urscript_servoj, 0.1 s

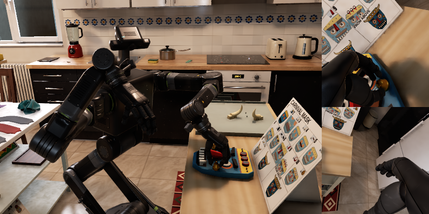R joints 89 67 -29 118 -96 115 -139, 380 -349 291, 0 0 -100, 100 0 0, 96, tips 15 -12 123, 21 106 124, 4 106 125, -13 107 122, -28 104 102. L joints 101 7 -96 90 58 -88 97, 523 -60 58, 0 0 -100, -98 -19 0, 22, tips 15 -28 125, 24 -65 126, 7 -66 125, -10 -43 57, -22 -41 51. Torso joints 220. Base. Camera 914 -985 651, -54 77 -34, 82 57 -3
servoj([1.5607, 1.1616, -0.5005, 2.0668, -1.6738, 2.0086, -2.4196]) # right
rq_move(0) # right
set_thumb([0.015, -0.012, 0.123]) # right
set_index([0.021, 0.106, 0.124]) # right
set_middle([0.004, 0.106, 0.125]) # right
set_ring([-0.013, 0.107, 0.122]) # right
set_little([-0.028, 0.104, 0.102]) # right
servoj([1.7639, 0.1147, -1.6816, 1.5786, 1.0098, -1.5315, 1.6985]) # left
rq_move(195) # left
set_thumb([0.015, -0.028, 0.125]) # left
set_index([0.024, -0.065, 0.126]) # left
set_middle([0.007, -0.066, 0.125]) # left
set_ring([-0.010, -0.043, 0.057]) # left
set_little([-0.022, -0.041, 0.051]) # left
set_torso([0.220])
set_base([0.000, 0.000, 0.0000])

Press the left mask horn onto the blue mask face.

servoj([1.5606, 1.1610, -0.5008, 2.0677, -1.6739, 2.0091, -2.4183]) # right
servoj([1.8036, 0.1771, -1.6603, 1.6499, 1.0413, -1.5408, 1.6689]) # left
rq_move(177) # left
set_thumb([0.015, -0.025, 0.125]) # left
set_index([0.024, -0.068, 0.126]) # left
set_middle([0.007, -0.068, 0.125]) # left
set_ring([-0.010, -0.041, 0.062]) # left
set_little([-0.021, -0.039, 0.057]) # left
set_base([0.000, 0.000, -0.0005])
